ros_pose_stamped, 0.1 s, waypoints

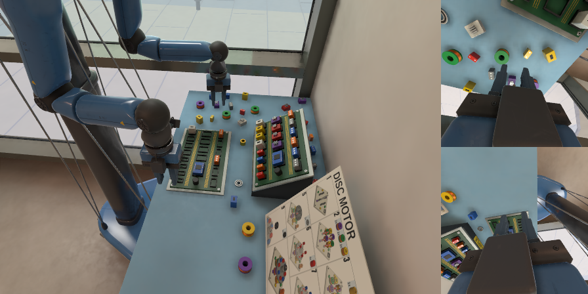R 255 -277 168, 0 0 -100, -100 1 0, 30. L 344 211 81, 0 -1 -100, -99 -17 1, 32. Base. Camera 452 -717 761, -8 69 -72, 99 10 0
right_pose: {position: {x: 0.2552, y: -0.2767, z: 0.1676}, orientation: {x: 0.705, y: -0.709, z: 0.001, w: 0.000}}
right_gripper: {position: 0.0300}
left_pose: {position: {x: 0.3437, y: 0.2107, z: 0.0810}, orientation: {x: 0.764, y: -0.645, z: 0.002, w: 0.005}}
left_gripper: {position: 0.0320}
base: {forward: 0.0000, left: 0.0000, turn_left: 0.000}

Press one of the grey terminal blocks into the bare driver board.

right_pose: {position: {x: 0.2555, y: -0.2765, z: 0.1677}, orientation: {x: 0.710, y: -0.704, z: -0.002, w: 0.001}}
left_pose: {position: {x: 0.3667, y: 0.2402, z: 0.0768}, orientation: {x: 0.766, y: -0.643, z: 0.000, w: 0.001}}
